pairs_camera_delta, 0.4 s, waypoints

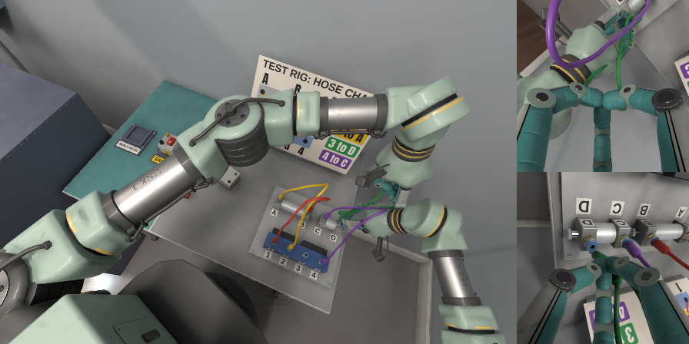R 272 144 698, -39 18 90, -62 -78 -11, 0, tips 0 -3 148, 6 5 148, -6 5 148. L 299 44 525, 23 56 80, -77 -40 50, 1, tips 0 8 133, 8 -3 135, -8 -5 134. Base. Camera 765, 9 -47 -88

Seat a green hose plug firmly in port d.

R: position x=+5 y=+3 z=-7 grip=+14 thumb thumb_x=+0 thumb_y=+16 thumb_z=-9 index index_x=-19 index_y=-13 index_z=-13 middle middle_x=+19 middle_y=-13 middle_z=-13 | L: position x=+0 y=-3 z=-3 rotation rx=-0.1 ry=+0.0 rz=+0.0 grip=-1 thumb thumb_x=+0 thumb_y=-9 thumb_z=-7 index index_x=-16 index_y=+7 index_z=-13 middle middle_x=+13 middle_y=+9 middle_z=-11 | base forward=+0 left=+0 turn_left=+0.0
